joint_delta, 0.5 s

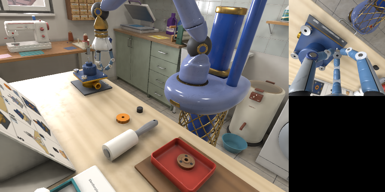R joints 40 25 -2 103 1 52 -138, 400 -298 107, 0 0 -100, -10 99 0, 19, tips 0 -16 146, 15 9 146, -16 9 146. Torso joints 560. Base. Camera 801 448 410, -60 -64 -48, -75 65 6

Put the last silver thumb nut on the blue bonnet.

R501508501509500483499485t500511495i485492493m515493493 B500500500
